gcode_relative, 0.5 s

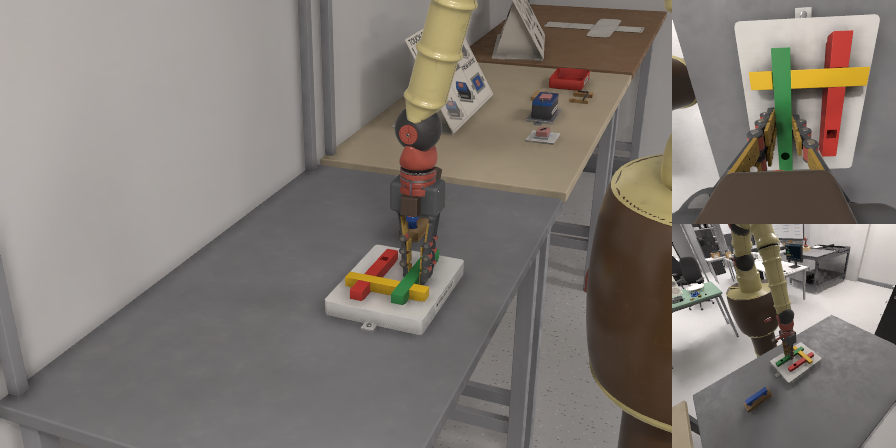R 523 -50 53, 0 0 -100, 100 0 0, 24. Base. Camera 36 1302 811, 39 -82 -42, -91 -42 -3

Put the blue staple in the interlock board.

G91 G1 X0.0 Y0.0 Z0.0 A0.0 B0.0 C0.0 S42.6
